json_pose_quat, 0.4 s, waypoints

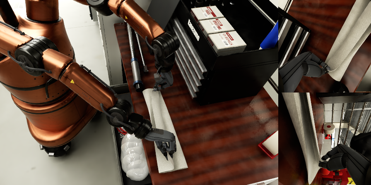R 814 -105 758, 59 -35 -73, 73 62 30, 0, tips 9 33 105, 14 42 105, 5 38 53, -8 36 47. L 640 107 759, -47 -29 -83, -70 -45 55, 0, tips 6 -39 103, 15 -40 104, 5 -38 53, -8 -37 47. Camera 854 -364 1417, -32 51 -80, 84 54 1
{"right": {"position": [0.814, -0.105, 0.758], "rotation": [0.369, 0.438, 0.820, -0.015], "gripper": 0.000, "thumb": [0.009, 0.033, 0.105], "index": [0.014, 0.042, 0.105], "middle": [0.005, 0.038, 0.053], "ring": [-0.008, 0.036, 0.047]}, "left": {"position": [0.640, 0.107, 0.759], "rotation": [0.252, 0.841, -0.457, -0.141], "gripper": 0.000, "thumb": [0.006, -0.039, 0.103], "index": [0.015, -0.040, 0.104], "middle": [0.005, -0.038, 0.053], "ring": [-0.008, -0.037, 0.047]}}

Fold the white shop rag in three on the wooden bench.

{"right": {"position": [0.815, -0.104, 0.755], "rotation": [0.371, 0.439, 0.818, -0.010], "thumb": [0.014, 0.050, 0.099], "index": [0.017, 0.028, 0.100], "middle": [0.005, 0.037, 0.053]}, "left": {"position": [0.641, 0.110, 0.751], "rotation": [0.258, 0.841, -0.452, -0.148], "thumb": [0.014, -0.050, 0.100], "index": [0.017, -0.030, 0.100]}}
